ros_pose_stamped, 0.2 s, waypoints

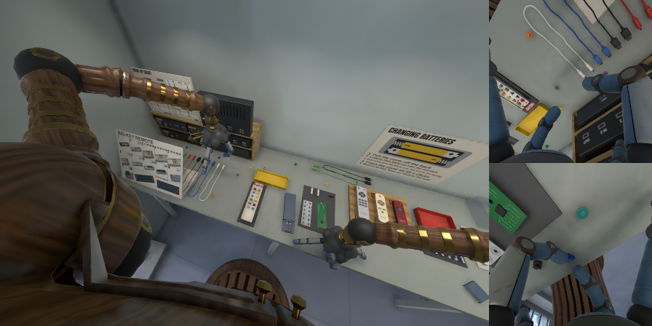R 373 -272 19, -1 0 -100, -99 -13 1, 18, tips 0 -19 163, 146 0 157, 0 19 163, -143 0 160. L 602 357 189, -1 0 -100, 1 100 0, 60, tips 0 40 171, 146 0 158, 0 -40 171, -147 0 157. Base. Head 20 52. Camera 106 26 840, 58 21 -79, 34 -94 0
right_pose: {position: {x: 0.3727, y: -0.2721, z: 0.0185}, orientation: {x: 0.753, y: -0.658, z: -0.002, w: 0.003}}
right_gripper: {position: 0.0181}
right_thumb: {thumb_x: 0.0000, thumb_y: -0.0191, thumb_z: 0.1634}
right_index: {index_x: 0.1457, index_y: -0.0002, index_z: 0.1575}
right_middle: {middle_x: 0.0001, middle_y: 0.0186, middle_z: 0.1632}
right_ring: {ring_x: -0.1435, ring_y: 0.0001, ring_z: 0.1599}
left_pose: {position: {x: 0.6024, y: 0.3571, z: 0.1892}, orientation: {x: -0.005, y: -1.000, z: -0.001, w: 0.005}}
left_gripper: {position: 0.0599}
left_thumb: {thumb_x: 0.0000, thumb_y: 0.0400, thumb_z: 0.1710}
left_index: {index_x: 0.1457, index_y: 0.0000, index_z: 0.1577}
left_middle: {middle_x: 0.0000, middle_y: -0.0395, middle_z: 0.1706}
left_ring: {ring_x: -0.1468, ring_y: 0.0002, ring_z: 0.1568}
base: {forward: 0.0000, left: 0.0000, turn_left: 0.000}
head: {pan: 0.349, tilt: 0.900}

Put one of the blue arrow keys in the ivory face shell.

right_pose: {position: {x: 0.3738, y: -0.2717, z: 0.0133}, orientation: {x: 0.753, y: -0.658, z: -0.001, w: 0.002}}
right_gripper: {position: 0.0180}
right_thumb: {thumb_x: 0.0000, thumb_y: -0.0192, thumb_z: 0.1634}
right_index: {index_x: 0.1450, index_y: -0.0002, index_z: 0.1582}
right_middle: {middle_x: 0.0001, middle_y: 0.0182, middle_z: 0.1632}
right_ring: {ring_x: -0.1468, ring_y: 0.0001, ring_z: 0.1566}
left_pose: {position: {x: 0.6051, y: 0.3574, z: 0.1903}, orientation: {x: -0.003, y: -1.000, z: -0.001, w: 0.001}}
left_gripper: {position: 0.0603}
left_thumb: {thumb_x: 0.0000, thumb_y: 0.0401, thumb_z: 0.1708}
left_index: {index_x: 0.1459, index_y: 0.0000, index_z: 0.1575}
left_middle: {middle_x: 0.0000, middle_y: -0.0394, middle_z: 0.1709}
left_ring: {ring_x: -0.1578, ring_y: 0.0009, ring_z: 0.1417}
head: {pan: 0.347, tilt: 0.900}
